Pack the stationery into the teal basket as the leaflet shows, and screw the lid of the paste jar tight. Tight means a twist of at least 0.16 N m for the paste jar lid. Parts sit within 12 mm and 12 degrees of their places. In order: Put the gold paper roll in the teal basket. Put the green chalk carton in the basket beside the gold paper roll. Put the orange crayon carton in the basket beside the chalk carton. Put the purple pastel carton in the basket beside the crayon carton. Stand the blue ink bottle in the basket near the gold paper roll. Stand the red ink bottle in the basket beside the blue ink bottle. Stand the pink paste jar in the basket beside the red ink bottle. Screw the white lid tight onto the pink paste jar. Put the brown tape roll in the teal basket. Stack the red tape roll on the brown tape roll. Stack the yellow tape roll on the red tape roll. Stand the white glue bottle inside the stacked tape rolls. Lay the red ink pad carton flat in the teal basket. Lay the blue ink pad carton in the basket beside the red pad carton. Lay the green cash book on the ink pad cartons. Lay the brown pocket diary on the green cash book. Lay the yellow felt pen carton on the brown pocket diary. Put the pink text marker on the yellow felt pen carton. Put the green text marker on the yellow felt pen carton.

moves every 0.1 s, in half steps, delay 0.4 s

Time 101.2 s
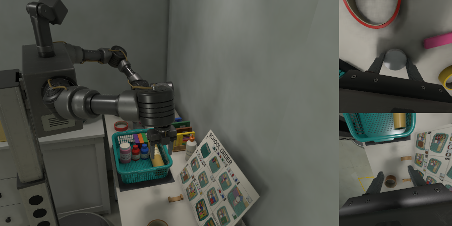C531 R495686475499600501592500538066e490595418 L459743607500600500570500572058e423637640

L493404468
L487412444e518442486
L482440412e535460462
L481466388e549482442
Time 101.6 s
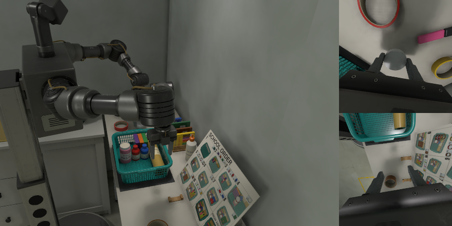C531 R495686475499600501592500538066e490595418 L459733607500600500570500572058e423629642

L480484373e558500424
L480492373e556508416
L479496374e554510408
L477496375e550506400
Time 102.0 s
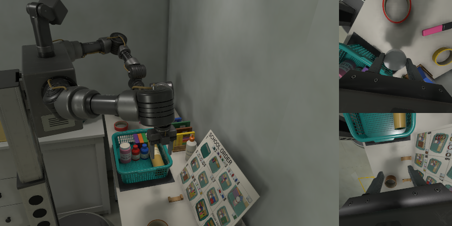C531 R494685475499600501592500538066e490595418 L456715593500600500569500572058e426618640

L475494376
L477490379e539484391
L478492386e533480389
L481492395e524488398
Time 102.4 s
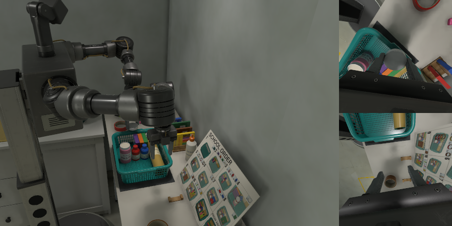C531 R495686475499600501592500538066e490594418 L452714568500600500569500572058e437618623

L488494423e516500429
L494498454e507504456
L499500480e503500480
hold
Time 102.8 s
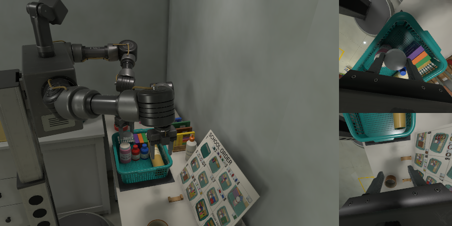C531 R495686475499600501592500538066e490595418 L448712544500600500569500572058e446616600

hold
hold
hold
L500504500
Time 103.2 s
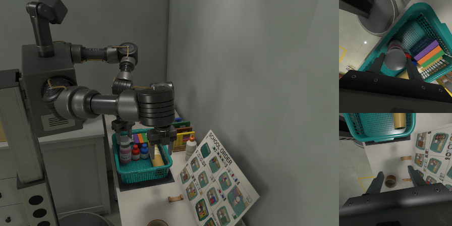C531 R495686475499600501592500538066e490595418 L446712535500600500569500572058e448616589

L500510500
L500516500
L498520501
L500518500
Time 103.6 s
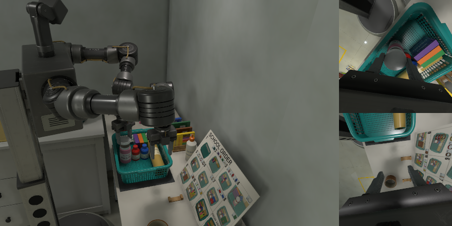C531 R495686475499600501592500538066e490595418 L446712535500600500569500572058e448616589

L499512498
hold
hold
hold
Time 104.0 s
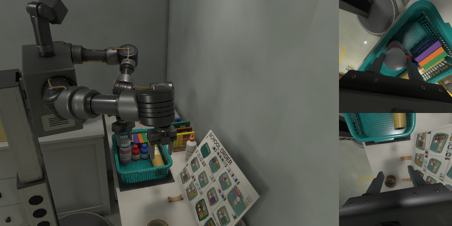C531 R495686475499600501592500538066e490595418 L446715535500600500569500572058e448619589

L500500500
L500502500
L501506502
L499508503
L499510503
L499510503
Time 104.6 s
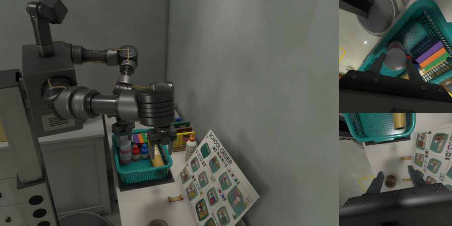C531 R495686475499600501592500538066e490595418 L446716534500600500570500572058e448620588

L499508503
hold
L500502500
hold
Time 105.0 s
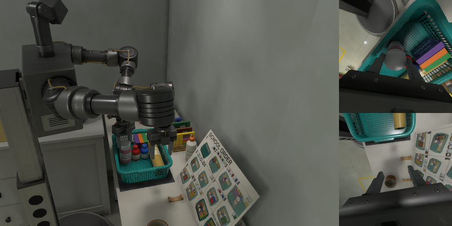C531 R495686475499600501592500538066e490595418 L446718535500600500570500572058e448621589

hold
hold
L500500500500522500500
L500502500500560500500
L500504500500592500500
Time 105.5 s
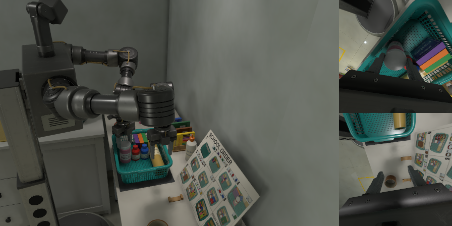C531 R495686475499600501592500538066e490595418 L446719535500600500569500572058e448622589

L499504498500602500500
L499504498500606500500
L497504499500606500500
L498504501500608500500
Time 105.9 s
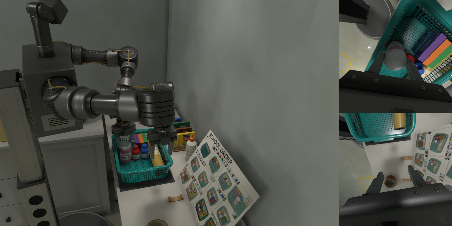C531 R495686475499600501592500538066e490595418 L446719535500600500586500551058e448622588

L499504503500606500500
L499504503500604500500
L499502503500606500500
L499504503502606499500
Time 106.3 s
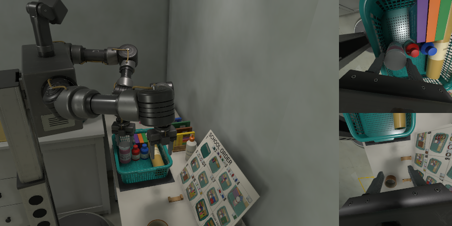C531 R495686475499600501592500538066e490595418 L446719535501600500598499479058e448618586

L500504500502606499500
L500504500500606500500
L499502503500606500500
L499502503500608500500
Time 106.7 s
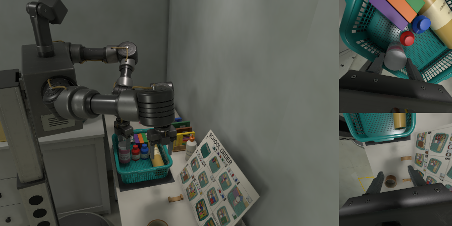C531 R494686475499600501592500538066e490595418 L446720535500600500558500419058e448614585

L499504503502606499500
L501504502502606499500
L501504502500604500500
L501502502500604500500
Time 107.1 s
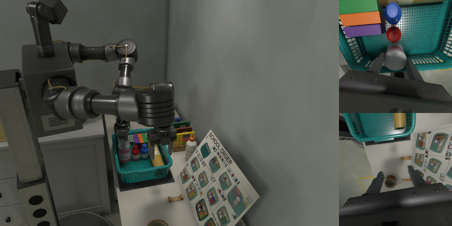C531 R495686475499600501592500538066e490595418 L446720535500600500497500400058e448611582

L501502502502606499500
L501504502502606499500
L499504503500604500500
L501504502500604500500
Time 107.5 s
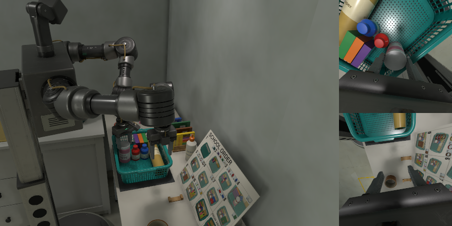C531 R494686475499600501592500538066e490595418 L446720535500600500424500435058e448607579

L501502502500606500500
L501502502499606498500
L501504502500606500500
L500504500500608500500
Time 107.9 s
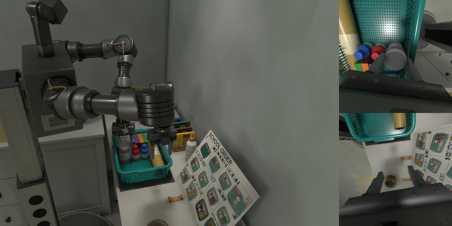C531 R494686475499600501592500538066e490595418 L446720535500600500400500504058e447603575

L502502499499606498500
L500502500500602500500
L500502500500568500500
hold
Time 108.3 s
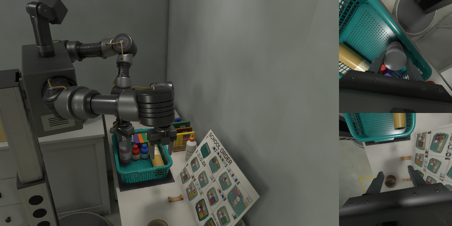C531 R495686475499600501592500538066e490595418 L446720535500600500429500571058e447601572

L500502500
hold
hold
R500500500500500500514 L500498500e504518521
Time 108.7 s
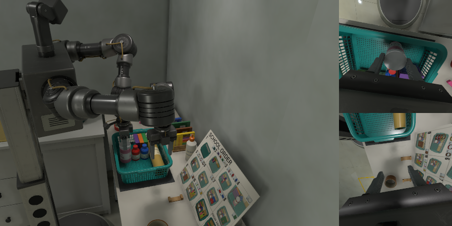C531 R495686475499600501592500538066e490595418 L446720535500600500480500598058e447601573

L500492500500496500500e505522531
L500482500500484500500e503514532
L500472500500468500500e502510535
L499468498499438498500e504536556
L499468498499412498500e503556559
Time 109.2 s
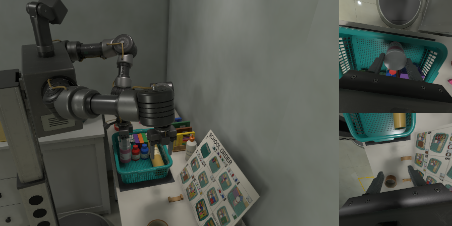C531 R495686475499600501592500538066e490595418 L446720535500600500481500598058e447602574

L498468501500398500500e500540540
L498466501500394500500
L497466499500394500500
L500466500500394500500e497488508
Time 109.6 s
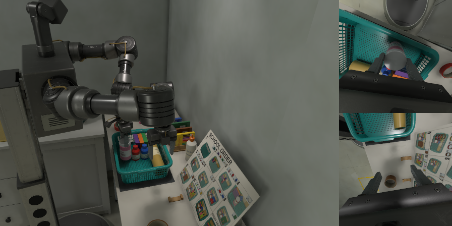C531 R495685475499600501592500538080e490594418 L446715535500600500459500591058e448607582

L500468500500394500500e498482510
L500470500500394500500e498486505
L500470500500392500500e498490505
R497502504 L501470502500394500500e497476504
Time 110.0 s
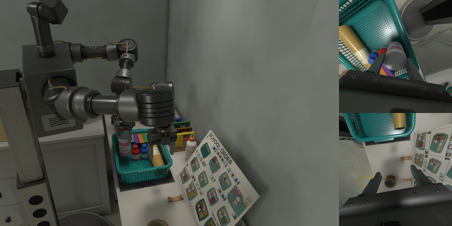C531 R495686475499600501592500538080e490595418 L446709535500600500408500540058e448611588

R490506512504498504500 L500470500499394498500e496466502
R481510525512496510500 L501470502500396500500e496472506
R465520549522492520500 L499470503500394500500e495470503
R449526571531488529500 L500472504500392500500e495466503
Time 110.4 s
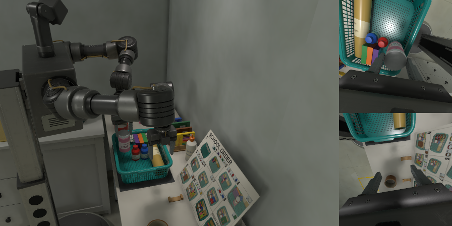C531 R495686475499600501592500538080e490595418 L446702535500600500410500457058e447609590

R436534586540486534500 L497480508500392500500e496478509
R433536593545486536500 L493488513500394500500e497496513
R430536596549486538500 L488494517500394500500e497494515
R429530599550486537500 L488498520500394500500e496488513
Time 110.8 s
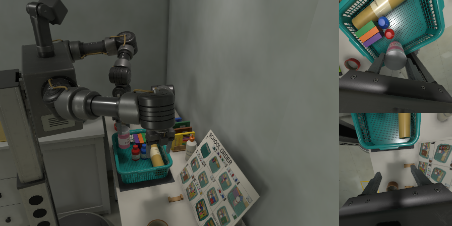C531 R489689482489599511590505542080e491597418 L446696535500600500463500407058e446603591

R429528599552486536500 L489500522500394500500e496492518
R429530599554488535500 L489498523500392500500e497502524
R433530594555490533500 L488498524498394501500e496508527
R434532592555490533500 L488500524498396501500e495502525
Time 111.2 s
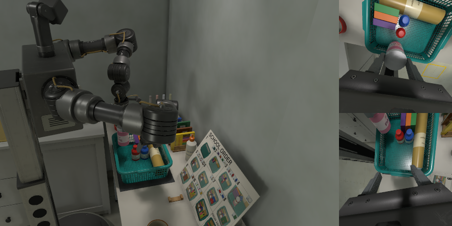C531 R478695499466588533584512552080e493609418 L445694538500600500527500404058e446600593

R436532591554492531500 L489500522501402502500e496496518
R437532588554494531500 L491500518501412502500e497500515
R441524577544498525500 L493500513500436500500e497502513
R440518567534500519500 L496500509500458500500e498502514
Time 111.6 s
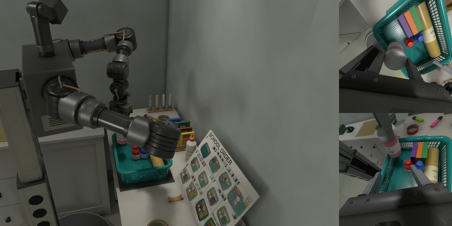C531 R462702520441556558575510566080e495627424 L443694543500600499590499456058e445600598

R446512557518500509500 L498498505500478500500e498498505
R450512548508500503500
R464508539
R473508527
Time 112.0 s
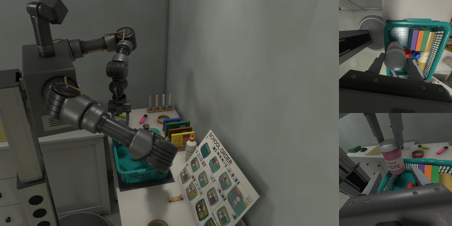C531 R450708537431523568571502571080e494649434 L441694546500600500600500510058e444600601

R484504517
R489504510
hold
R497500504
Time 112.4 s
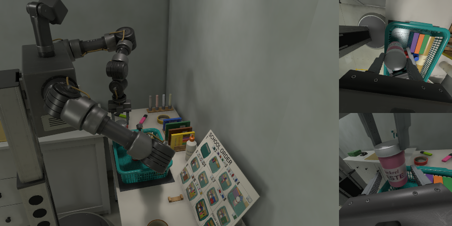C531 R441710546430517569570500571080e492659443 L441694547500600500599500516058e444600602

hold
hold
hold
R500500500500500500496
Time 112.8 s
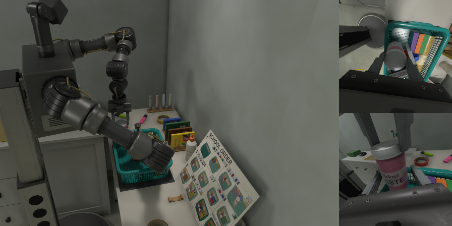C531 R439710548430517570571499571080e491660445 L441694546500600500599500516058e444600602

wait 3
R499500498500500500496
hold
R500500500500500500496
hold
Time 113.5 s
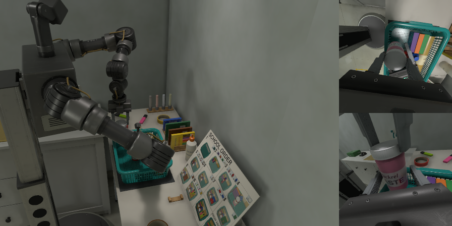C531 R439710549430517570571499571076e491661445 L441694547500600500599500516058e444600602

R500500500500500500496
hold
R500500500500500500496
hold
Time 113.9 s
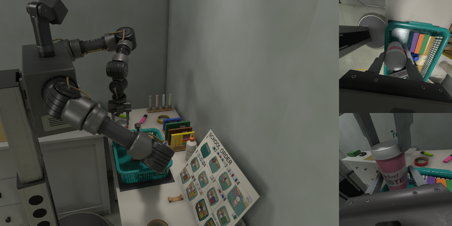C531 R439710548430517570571499571068e491661445 L441694546500600500599500516058e444600602

R498498501500500500496
hold
R500498500500500500496
hold
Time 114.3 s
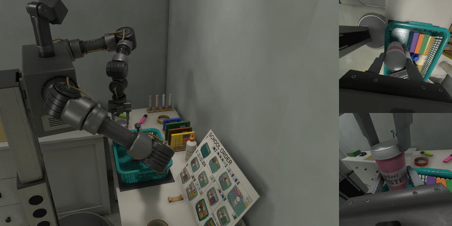C531 R439710548430517570571499571060e491661445 L441694547500600500599500516058e444600602

R500500500
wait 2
L497498499500536500500
L497498499500572500500
L499498498500594500500
L499498498498594501500
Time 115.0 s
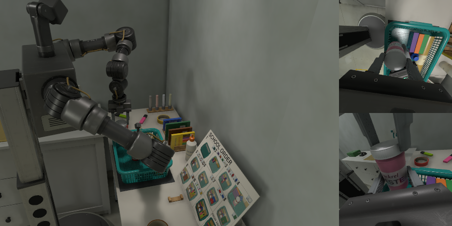C531 R439710548430517570571500571057e491660445 L441694547500600500599500516058e444600601

L500498500498594501500e497492499
L500498500500594500500
L497498499500594500500
L497498499500592500500e498488496
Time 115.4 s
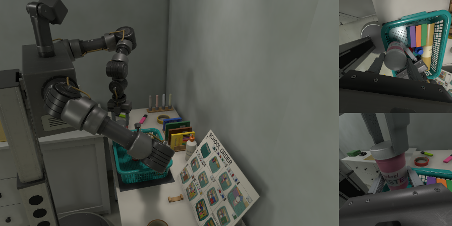C531 R439710548430517570571499571057e491661445 L441694546500600500597500476058e444599601

L497498499500594500500
L498498501500594500500
L498498501500594500500
L496498502500592500500
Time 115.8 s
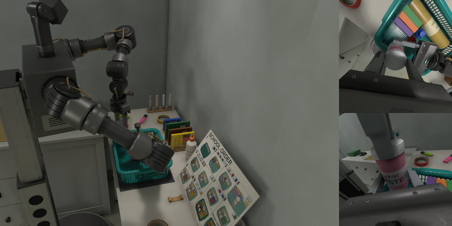C531 R439710548430517570571499571057e491660445 L441694546500600500568500427058e444598601

L496496502501594502500e498486496
L496496502501594502500
L498498501503594501500
L498498501502596499500
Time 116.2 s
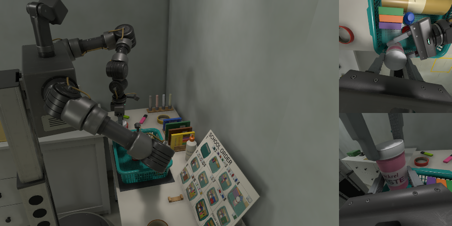C531 R439710549430517570571499571057e491661445 L441694546501600499502499400058e443596600

L499498503500594500500e496488493
R498500501500500500500 L500498500500470500500
hold
L500498500
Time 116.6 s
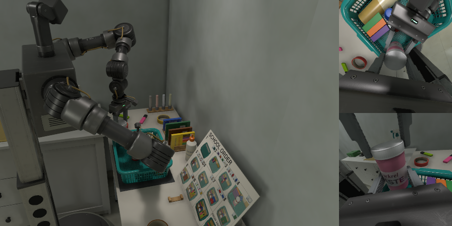C531 R439710549431517570571500570057e491661445 L441694546501600499440500420058e443595599

hold
hold
L500498500500510500500
L500498500500522500500
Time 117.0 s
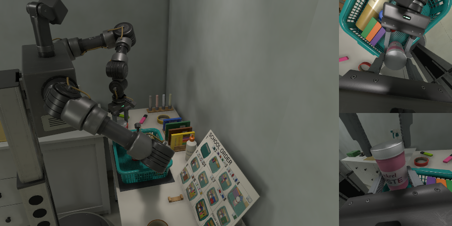C531 R439710549430517570571499571057e491661445 L441694546500600500435500424058e443594599

L499498498500530500500
L499496498500532500500
L500496500500532500500
L500498500499530498500
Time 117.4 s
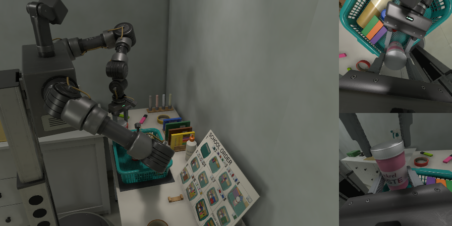C531 R439710549431517570571499570057e491661445 L441694546500600500436500423058e443594599

hold
L500498500500508500500
hold
hold
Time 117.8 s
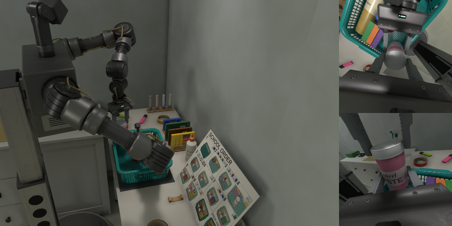C531 R439710549431516571572499570057e491661444 L441694546500600500423500436058e443594599

R499500498500496500523
hold
hold
hold
